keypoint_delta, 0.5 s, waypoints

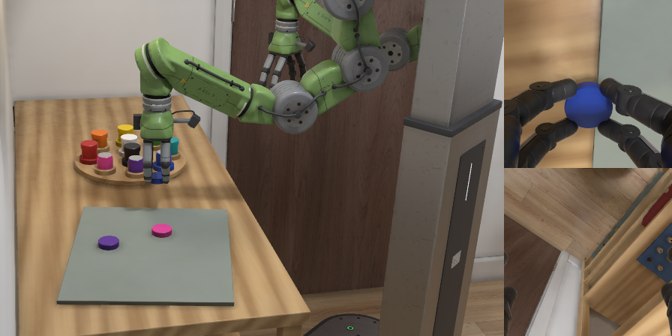R 117 662 2166, 0 100 0, -60 0 -80, 126, tips 18 -74 147, 18 74 147, -18 74 147, -18 -74 147. L -168 720 1659, 1 100 -1, 7 -1 -100, 17, tips 20 17 145, 18 -17 145, -18 -16 145, -18 17 145. Base. Camera 802, 2 39 92, 100 -5 0

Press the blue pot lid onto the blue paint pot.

R501500500499500500499500500 L488501649496499516503499487t499480491i500530484m500528486r500470485 B500500500
